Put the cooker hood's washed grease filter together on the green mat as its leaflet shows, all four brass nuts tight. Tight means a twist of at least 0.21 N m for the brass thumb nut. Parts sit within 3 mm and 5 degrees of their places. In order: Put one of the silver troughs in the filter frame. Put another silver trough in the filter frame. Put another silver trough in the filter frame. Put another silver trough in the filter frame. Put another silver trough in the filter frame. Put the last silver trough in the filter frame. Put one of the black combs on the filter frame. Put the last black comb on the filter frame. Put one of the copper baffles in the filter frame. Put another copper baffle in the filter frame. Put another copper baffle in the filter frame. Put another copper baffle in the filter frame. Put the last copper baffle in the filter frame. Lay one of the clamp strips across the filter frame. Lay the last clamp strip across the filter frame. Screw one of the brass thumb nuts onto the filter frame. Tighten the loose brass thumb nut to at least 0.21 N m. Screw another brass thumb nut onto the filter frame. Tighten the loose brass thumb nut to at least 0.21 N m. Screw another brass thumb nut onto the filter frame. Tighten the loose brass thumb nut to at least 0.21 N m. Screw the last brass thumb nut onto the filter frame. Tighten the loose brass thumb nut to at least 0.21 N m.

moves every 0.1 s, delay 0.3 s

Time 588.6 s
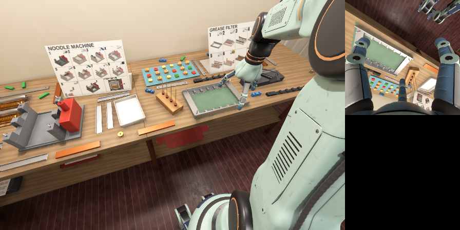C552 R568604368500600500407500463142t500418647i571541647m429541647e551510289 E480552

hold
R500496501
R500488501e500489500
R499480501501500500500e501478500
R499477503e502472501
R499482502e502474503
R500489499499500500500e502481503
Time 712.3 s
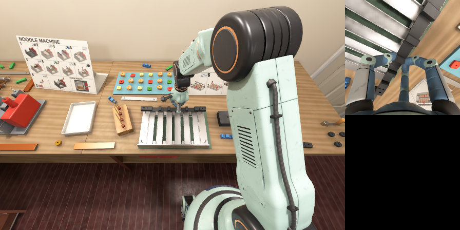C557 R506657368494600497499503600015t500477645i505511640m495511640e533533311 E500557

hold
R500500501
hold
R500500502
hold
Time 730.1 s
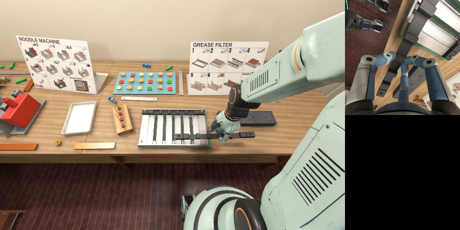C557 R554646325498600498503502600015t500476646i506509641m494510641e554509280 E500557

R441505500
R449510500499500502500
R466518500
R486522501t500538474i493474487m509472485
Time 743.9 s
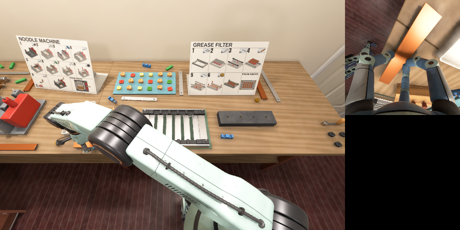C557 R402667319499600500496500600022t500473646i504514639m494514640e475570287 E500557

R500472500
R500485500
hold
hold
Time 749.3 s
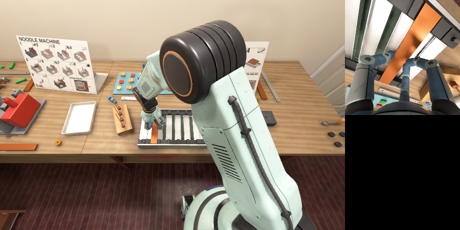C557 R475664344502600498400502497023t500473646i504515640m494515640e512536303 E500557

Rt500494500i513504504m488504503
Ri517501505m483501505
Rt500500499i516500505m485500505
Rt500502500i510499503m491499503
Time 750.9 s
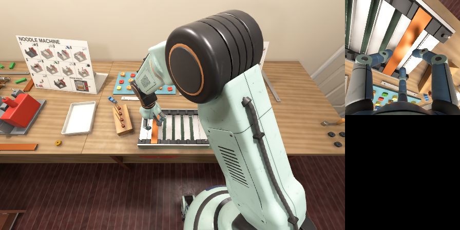C557 R475654344502600499400502497050t500467647i529516647m472517646e515530299 E500557

R500500500
hold
R501500502t500496500i503502500m496502500
R503498512
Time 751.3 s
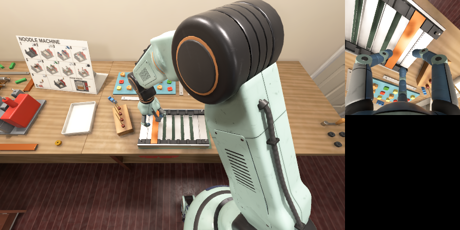C557 R475647344502600499400502497050t500467647i529516647m472517646e517527296 E500557

R506496525i503502500
R510494540
R513492550
R514492553501500501500
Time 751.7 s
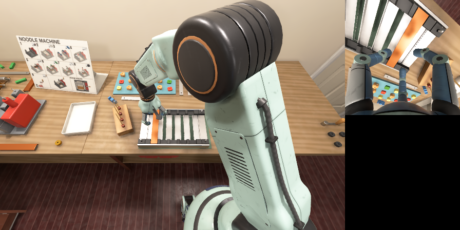C557 R475647346502600499400502497055t500464647i531517647m469518646e517528297 E500557

R514491554
R514491553501499500500
R514492553
R513493550501500501500
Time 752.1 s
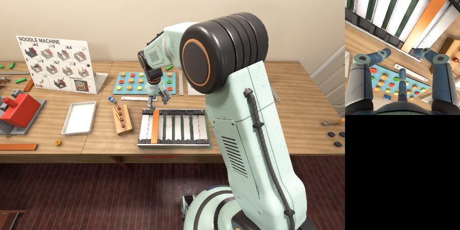C557 R481643369501600498400501497058t500463647i532518647m468519646e520534306 E500557

R511493545
R509494537
R507496527
R504498515
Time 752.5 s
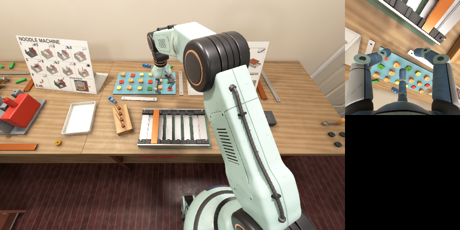C557 R486640391500600499400500496058t500463647i532518647m468519646e522546317 E500557

hold
R500499500501500500500
hold
R499500500
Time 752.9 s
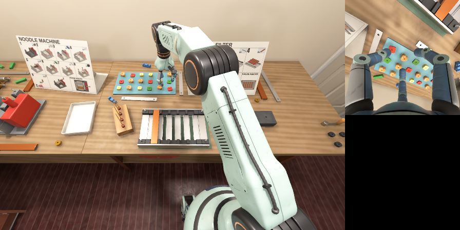C557 R488638401500600499400500496058t500463647i532518647m468519646e522557324 E500557

B500501500
B500503500
B500505500
B501507500
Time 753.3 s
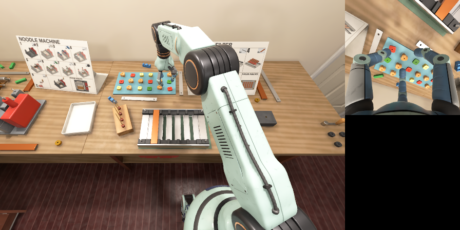C557 R488638401500600500400500496058t500463647i532518647m468519646e522556324 E500557

B501509500
B501511500
B501513500
B501515500
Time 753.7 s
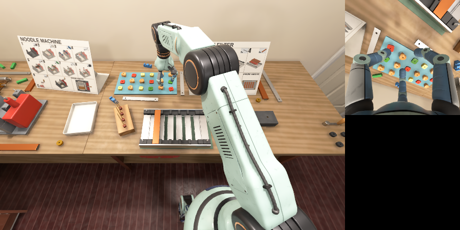C557 R488638401500600500400500496058t500463647i532518647m468519646e523556324 E500557

B501517500
B501519500
B501521499
B501523499
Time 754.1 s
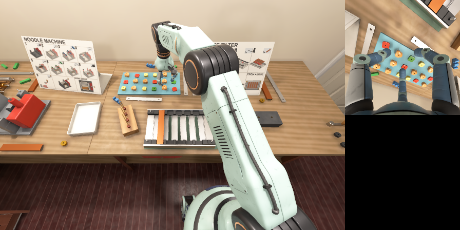C557 R488638401500600500400500496058t500463647i532518647m468519646e523556324 E500557

B501524500
B501526500
B502527500
B502529500
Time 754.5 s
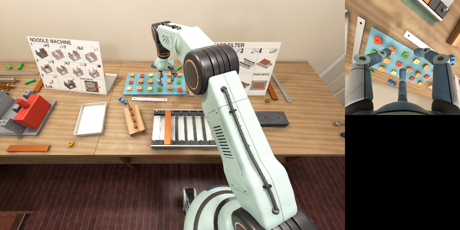C557 R488638401500600500400500496058t500463647i532518647m468519646e522556324 E500557

B502530500
B502532499
B502533499
B502534500
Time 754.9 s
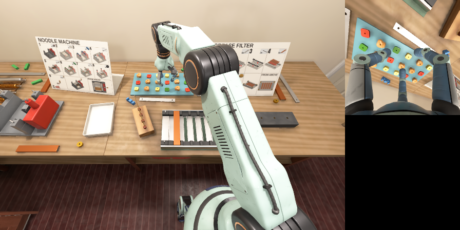C557 R488638401500600500400500496058t500463647i532518647m468519646e522556324 E500557

B502535500
B502537500
B502538499
B502539499
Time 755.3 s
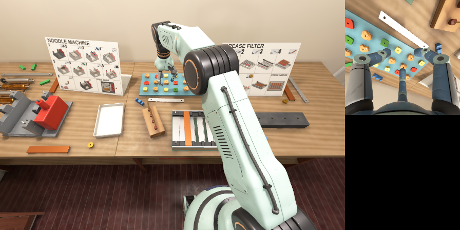C557 R488638401500600500400500496058t500463647i532518647m468519646e524556324 E500557

B502538500
B502539500
B503539500
B503540499
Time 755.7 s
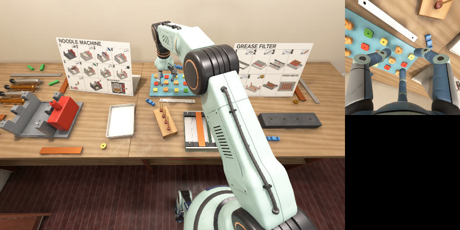C557 R488638401500600500400500496058t500463647i532518647m468519646e525556324 E500557

B502541499
B502541500
B502541500
B503540500
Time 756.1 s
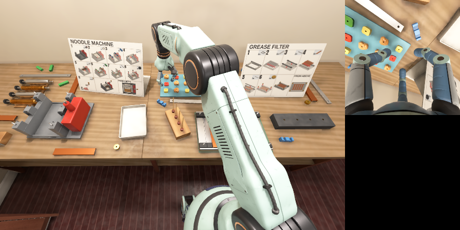C557 R488638401500600500400500496058t500463647i532518647m468519646e525556323 E500557

B503541499
B502540499
B502540500
B502539500
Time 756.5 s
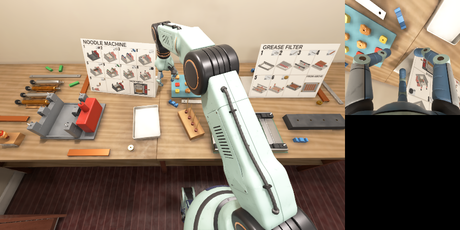C557 R488638401500600500400500496058t500463647i532518647m468519646e525556324 E500557

B502539500
B503538499
B503538499
B502537500
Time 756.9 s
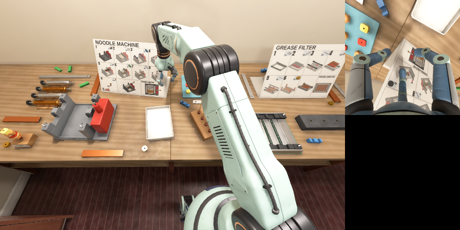C557 R488638401500600500400500496058t500463647i532518647m468519646e525556324 E500557

B502536500
B502534500
B502533500
B502532500
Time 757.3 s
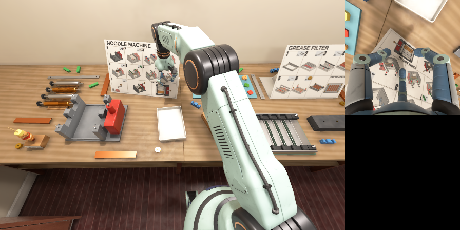C557 R488638401500600500400500496058t500463647i532518647m468519646e522556323 E500557

B502530499
B502529499
B501528500
B501526500
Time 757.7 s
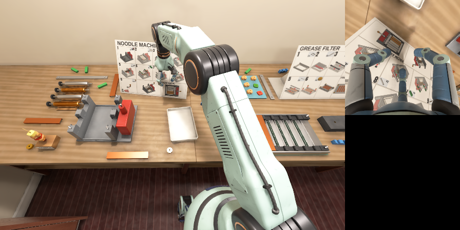C557 R488638401500600500400500496058t500463647i532518647m468519646e524556324 E500557

B501524500
B502523500
B502521500
B501519499
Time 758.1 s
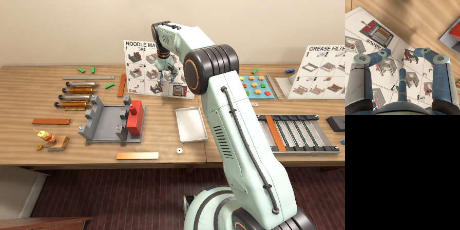C557 R488638401500600500400500496058t500463647i532518647m468519646e524556324 E500557

B501517499
B501516500
B501514500
B500511500
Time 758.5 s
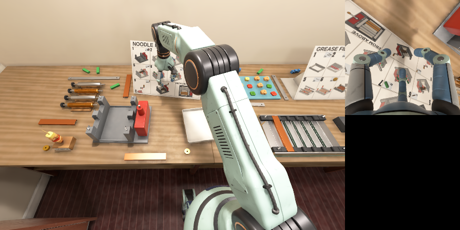C557 R488638401500600500400500496058t500463647i532518647m468519646e524556323 E500557

B500509500
B500508500
B501506500
hold
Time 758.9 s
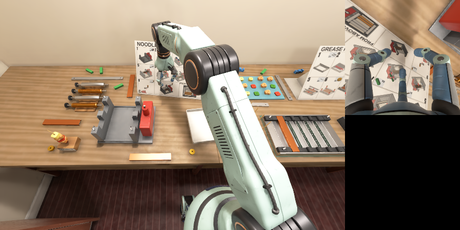C557 R488638401500600500400500496058t500463647i532518647m468519646e523556324 E500557

B500501500
B500503500
B502507500
B504512500
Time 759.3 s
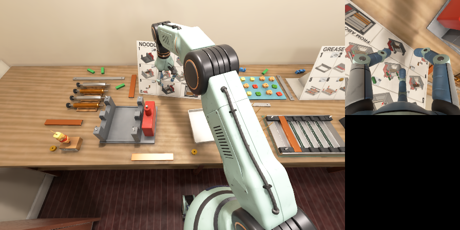C557 R488638401500600500400500496058t500463647i532518647m468519646e523556324 E500557

B506518500
B507522500
B508526500
B509529500
